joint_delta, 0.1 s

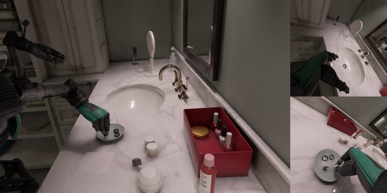R joints 18 122 0 138 -103 89 -57, 403 -389 943, 8 -8 -99, 29 -95 10, 0, tips 15 40 125, 16 53 126, 6 44 66, -10 40 59, -21 40 53. L joints 90 30 -27 126 59 -110 128, 477 55 1185, 35 -81 -47, -79 -53 31, 96, tips 15 12 123, 21 -106 124, 4 -106 125, -13 -107 122, -28 -104 102. Torso joints 160. Camera 38 -995 1387, 65 65 -40, 68 -73 -7

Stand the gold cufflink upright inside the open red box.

R527508516487534515469500t501509497i501491497m500500498r500500500l500501499
